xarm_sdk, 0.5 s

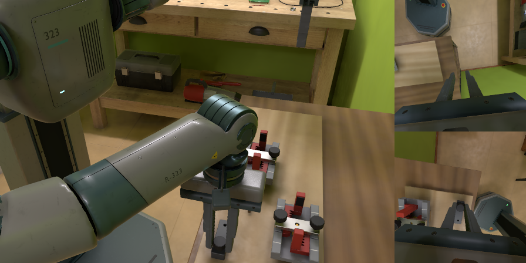R 576 -140 48, 0 0 -100, -96 -29 0, 24. L 491 501 187, 0 0 -100, -29 96 0, 33. Base. Camera 767 -527 608, -42 69 -59, 85 52 -1
right.set_servo_cartesian([576.2, -140.0, 48.3, 179.8, -0.2, -73.3])
right.set_gripper_position(160)
left.set_servo_cartesian([490.5, 500.7, 186.6, -179.8, -0.2, -163.0])
left.set_gripper_position(217)
base.move(0.0, 0.0, 0.0)

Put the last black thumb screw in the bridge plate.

right.set_servo_cartesian([576.3, -139.6, 61.2, 180.1, -0.2, -70.6])
right.set_gripper_position(142)
base.move(0.1, 0.2, 0.0)
